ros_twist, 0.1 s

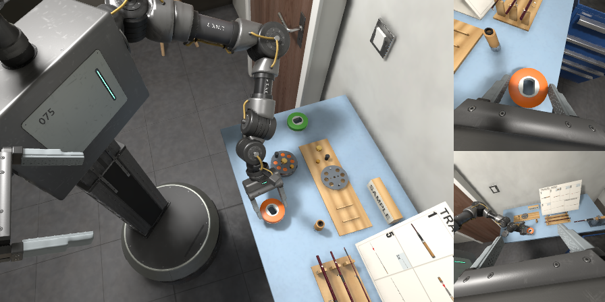R 366 -159 630, 54 61 -58, 75 -66 -1, 110. L 537 129 56, 55 -39 -74, -60 -80 -2, 78. Base. Camera 643 -173 999, -31 39 -87, 87 49 -9

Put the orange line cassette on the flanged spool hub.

right_twist: {linear: {x: 0.000, y: 0.000, z: 0.000}, angular: {x: 0.00, y: 0.00, z: 0.00}}
right_gripper: {position: 0.110}
left_twist: {linear: {x: -0.104, y: 0.055, z: 0.027}, angular: {x: -0.03, y: -0.10, z: 0.70}}
left_gripper: {position: 0.069}
cmd_vel: {linear: {x: 0.000, y: 0.000}, angular: {z: 0.00}}
